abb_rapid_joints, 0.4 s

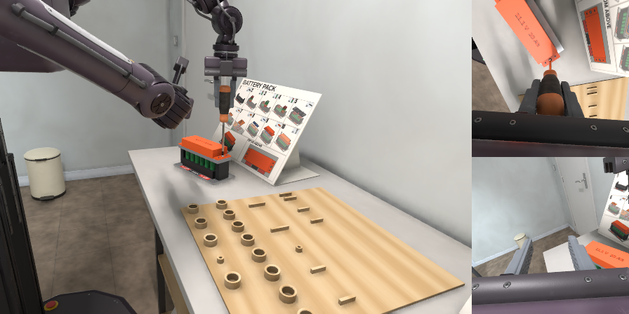R joints 57 78 -94 120 -5 44 65, 361 -81 252, 0 100 -9, 97 -2 -26, 52. L joints 118 -7 -128 75 -54 37 76, 523 -49 235, 0 -2 -100, 99 -16 0, 29. Torso joints 841. Base. Camera 326 -893 389, 26 91 -34, 97 -26 5
T_ROB_R: MoveAbsJ [57.0,77.8,-93.6,120.2,-4.6,44.4,65.1], vmax, fine, tool0;
T_ROB_R: g_MoveTo 51.6;
T_ROB_L: MoveAbsJ [118.3,-6.6,-128.3,75.4,-54.2,37.1,75.7], vmax, fine, tool0;
T_ROB_L: g_MoveTo 28.9;
Set_torso [841.4];
Set_base [0.0,0.0,0.0];

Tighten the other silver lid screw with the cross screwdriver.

T_ROB_R: MoveAbsJ [56.9,77.8,-93.6,120.2,-4.6,44.4,65.1], vmax, fine, tool0;
T_ROB_L: MoveAbsJ [118.3,-6.9,-128.9,75.5,-53.6,37.3,46.6], vmax, fine, tool0;
T_ROB_L: g_MoveTo 0.0;
Set_base [0.1,0.0,0.0];
